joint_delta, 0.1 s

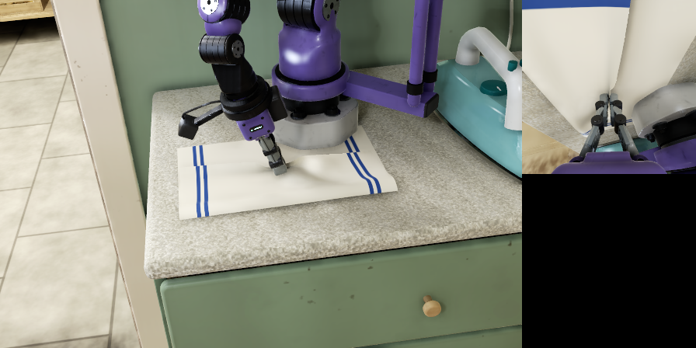R joints 0 12 142 -10 43 52, 138 36 848, -31 12 -94, -70 -70 14, 2. Camera 733 515 1356, -62 -54 -57, -62 78 -6

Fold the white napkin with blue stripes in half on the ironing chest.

R466524462468484547498
